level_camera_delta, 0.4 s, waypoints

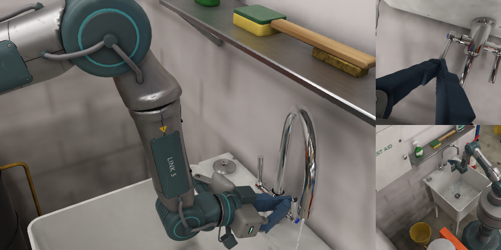R 207 591 600, 90 26 35, -36 0 93, 0. Camera 1576, 0 54 84, 100 0 0

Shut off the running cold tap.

R527494515500500500501
